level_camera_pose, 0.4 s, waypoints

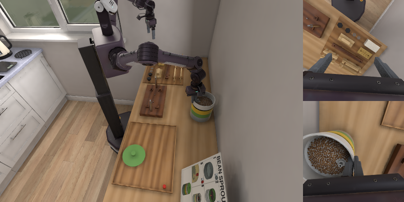R 224 798 728, 0 100 0, -99 0 -12, 3. L -42 583 1263, 0 100 0, -33 0 95, 110. Base. Camera 956, -5 73 68, 100 7 0
R556700432500600500401500488003 L490646566500600500467500595110 B500500500

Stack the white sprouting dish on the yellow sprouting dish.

R556702432500600500401500488000 L489646566500600500467500595110
